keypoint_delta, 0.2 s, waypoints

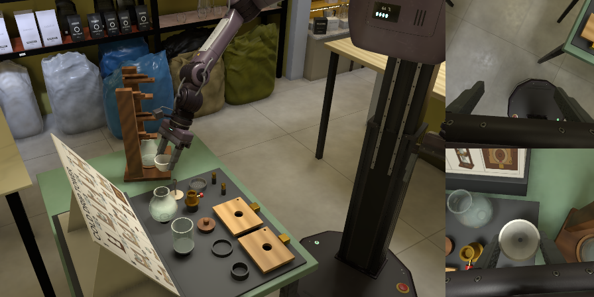R -182 738 1029, -39 87 -32, -64 0 77, 57. L 494 611 745, -22 94 -26, -77 -1 64, 110. Base. Camera 866, 0 56 83, 100 0 0

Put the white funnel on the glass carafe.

R524488523483500510502500511 L500500500500500499500500499 B500500500
